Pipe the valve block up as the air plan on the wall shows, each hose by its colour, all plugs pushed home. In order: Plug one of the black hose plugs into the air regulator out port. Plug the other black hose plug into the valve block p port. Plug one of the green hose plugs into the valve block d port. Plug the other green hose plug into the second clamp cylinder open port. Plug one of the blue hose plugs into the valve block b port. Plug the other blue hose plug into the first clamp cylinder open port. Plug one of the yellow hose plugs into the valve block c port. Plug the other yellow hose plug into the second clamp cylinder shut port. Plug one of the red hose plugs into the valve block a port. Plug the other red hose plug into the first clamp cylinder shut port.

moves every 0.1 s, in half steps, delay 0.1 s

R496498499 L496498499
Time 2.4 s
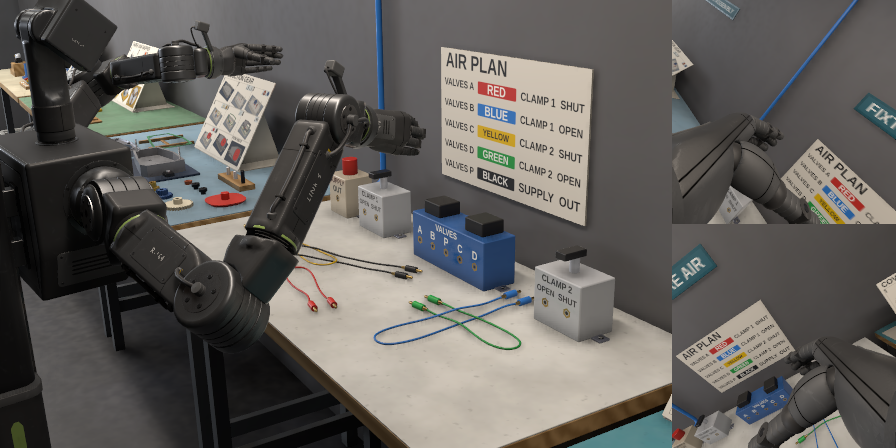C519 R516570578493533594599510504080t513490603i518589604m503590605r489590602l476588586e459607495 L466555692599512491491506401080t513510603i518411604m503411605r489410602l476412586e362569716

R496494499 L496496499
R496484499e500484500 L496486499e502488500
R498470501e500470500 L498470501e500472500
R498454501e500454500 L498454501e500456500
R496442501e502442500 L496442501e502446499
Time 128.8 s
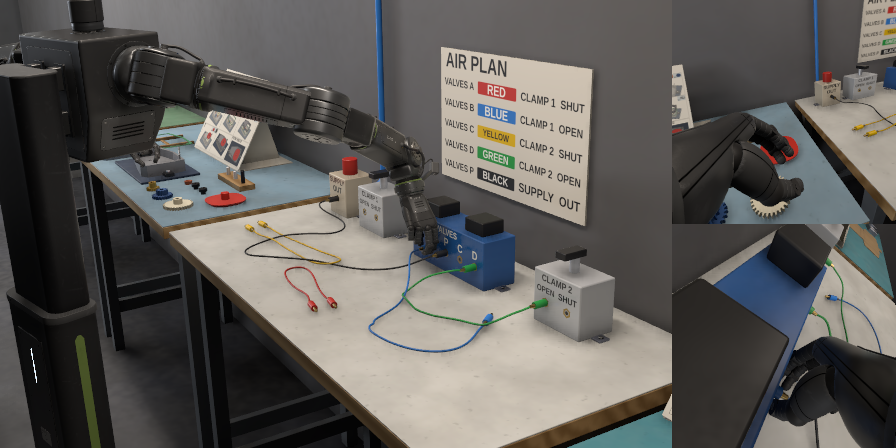C519 R540657682498596527535526410018t512525605i520556606m505555605r492535550l482534546e490576638 L369633800543581459417517447024t513479604i520442605m506442605r492466555l482467550e283564765

R471454464507496487500i500499500l500500503e503454427
R462454450513494478500r500500502
R462462436517490471500
R469474421518488465500r500500501
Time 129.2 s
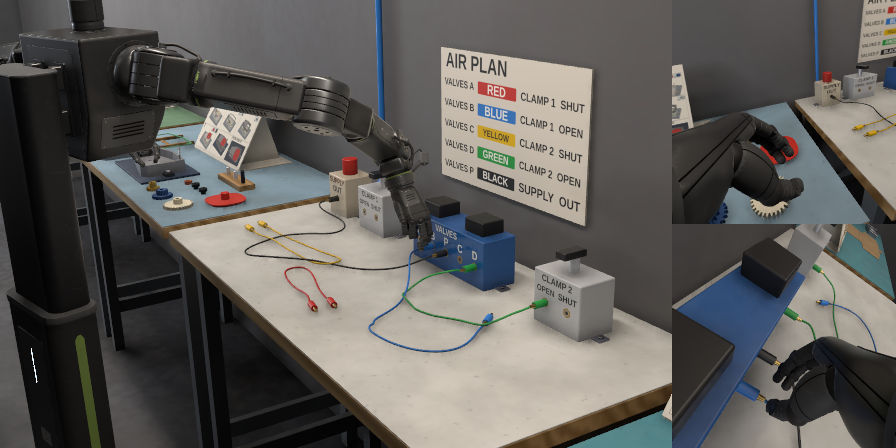C519 R536650675508594532541526413017t512525605i520555605m505555605r492534554l482534549e489569623 L369633800543581459417517447024t513479604i520442605m506442605r492466555l482467550e283563766

R487484408515486462500r500499501l501499501
R506492397511482462500
R525496387506478465500
R539496378499474469500
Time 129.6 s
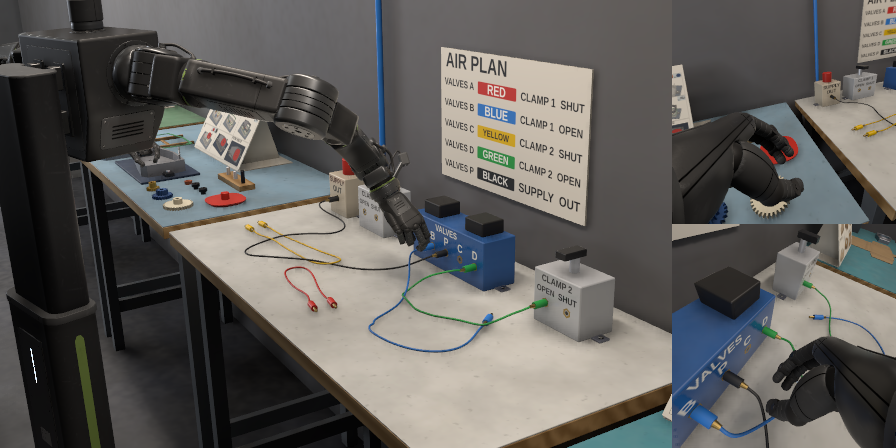C519 R537648659525588540555522419017t512524605i520555605m505555605r492533555l482533550e482565605 L369633800543581459417517447024t513479604i520442605m506442605r492466555l482467550e283563766

R549498372492472473500
R554500369487472476500
R557502370484472480500
R557504372481470483500
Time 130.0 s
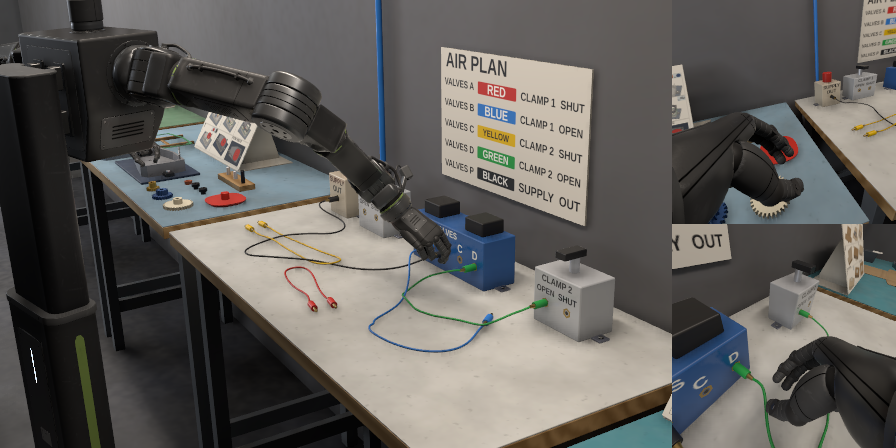C519 R546648638531586540569509428017t512524605i520555605m505555605r492533555l482533550e475563594 L369633800543581460417517447024t513479604i520442605m506442605r492466555l482467550e283563766

R556508377478470491500
R554514385472470497500
R549520398470472507500
R543526412468474515500
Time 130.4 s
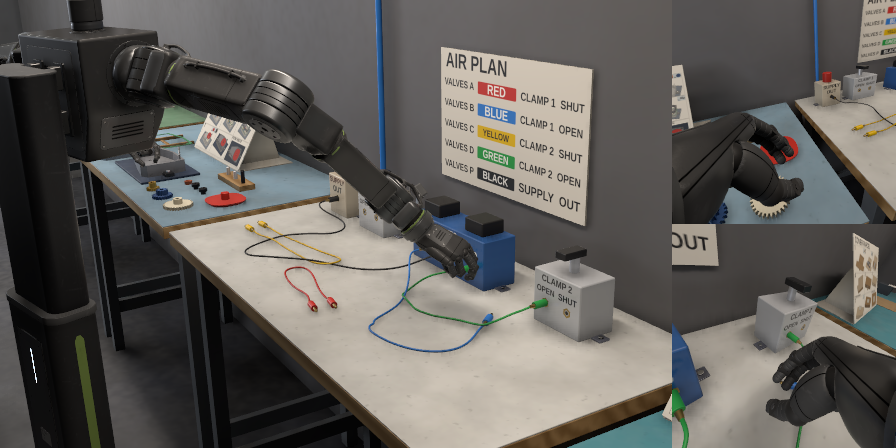C519 R554651619526591532581498442017t512524605i520555605m505555605r492533555l482533550e474563592 L370633800543581460417517447024t513479604i520442605m506442605r492466555l482467550e284563766

R541530423466474521500
R538534433465476525500
R531528448473480520500
R519516470483488512500
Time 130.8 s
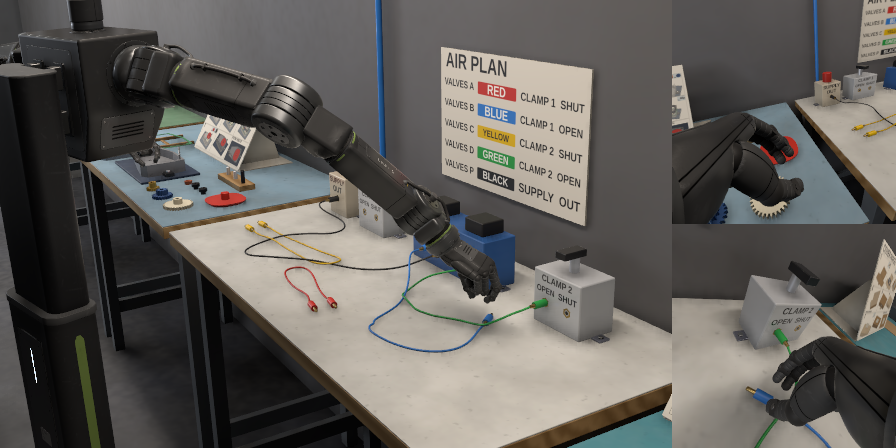C519 R560657606510598518589499454017t512524605i520555605m505555605r492533555l482533550e478567598 L370633800543581460417517447024t513479604i520442605m506442605r492466555l482467550e284563766

hold
hold
hold
hold
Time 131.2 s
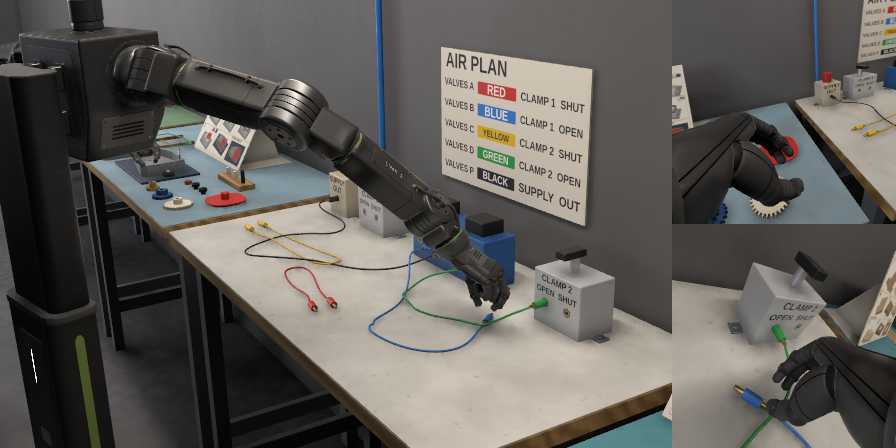C519 R561658604507599514590500456017t512524605i520555605m505555605r492533555l482533550e479568600 L370633800543581460417517447024t513479604i520442605m506442605r492466555l482467550e283563766

R501518506500502500500t500497500i500502500m500502500e513508522
R502538511i500503500m500503500
R504546511500504500500t500497500
R503542507
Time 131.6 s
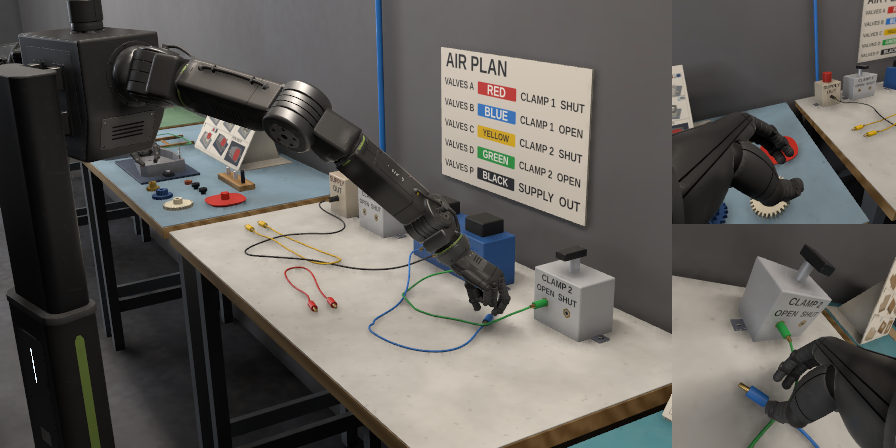C519 R562663606507599514589500455023t512522605i520557605m505557605r492533555l482533550e481570604 L370633800543581460417517447024t513479604i520442605m506442605r492466555l482467550e283564766

R500532502
R498522500
R498514500
hold
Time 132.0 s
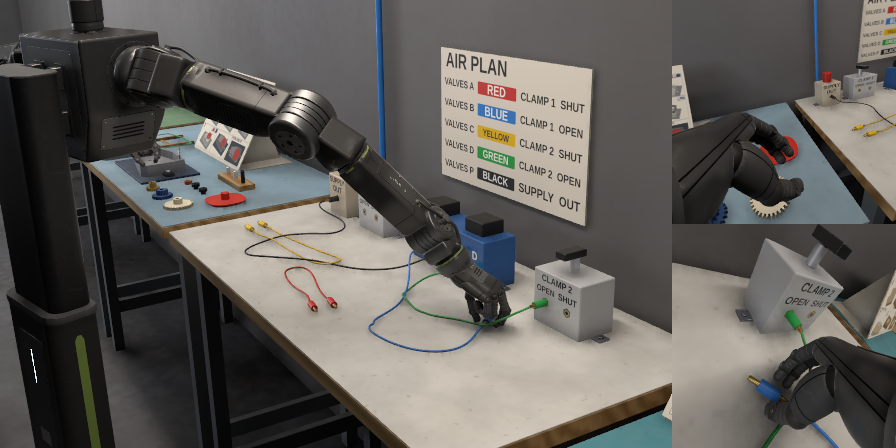C519 R562667606507599514589500454024t512521605i520558606m505558605r492533555l482533550e482574608 L370633800543581460417517447024t513479604i520442605m506442605r492466555l482467550e283564766

hold
hold
Rt500504500i500496500m500498501
Rt500506500i500494500m500496501
Rt500506500i500494500m500495500
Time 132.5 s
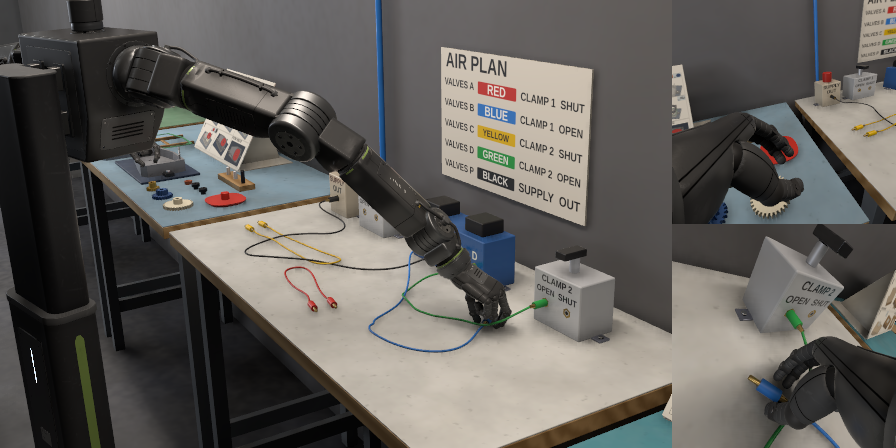C519 R562667606507599514589500454021t512523605i520556606m505557605r492533555l482533550e482574608 L370633800543581460417517447024t513479604i520442605m506442605r492466555l482467550e283564766

Rt500505500i500494500m500494500
Rt500505500i500494500m500495500
Rt500500499i500499499m500495500
Rt501500499m500495500
